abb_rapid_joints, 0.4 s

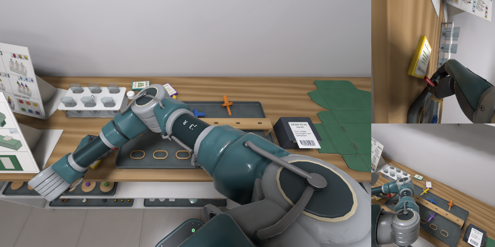R joints 72 -2 -107 83 -150 111 -112, 516 40 912, 4 -73 -68, 100 6 0, 3, tips 15 33 124, 16 58 126, 6 44 66, -10 41 58, -22 41 53. Torso joints 769. Base. Head -34 54. Camera 114 -42 1480, 48 -33 -82, -57 -82 0
MoveAbsJ [72.0,-1.7,-106.9,82.8,-149.9,111.1,-111.6], vmax, fine, tool0;
g_MoveTo 2.6;
Set_thumb [14.8,33.5,124.3];
Set_index [15.8,58.0,125.6];
Set_middle [6.3,44.2,65.9];
Set_ring [-9.8,40.7,57.7];
Set_little [-21.5,40.6,52.7];
Set_torso [768.7];
Set_base [0.0,0.0,0.0];
Set_head [-34.5,54.4];

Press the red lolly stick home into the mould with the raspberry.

MoveAbsJ [79.6,2.5,-106.0,90.3,-142.3,108.5,-107.7], vmax, fine, tool0;
g_MoveTo 0.0;
Set_thumb [17.1,51.0,118.4];
Set_index [19.3,41.1,118.6];
Set_middle [6.3,45.4,62.9];
Set_ring [-9.8,43.3,55.5];
Set_little [-21.5,41.5,50.9];
Set_torso [767.5];
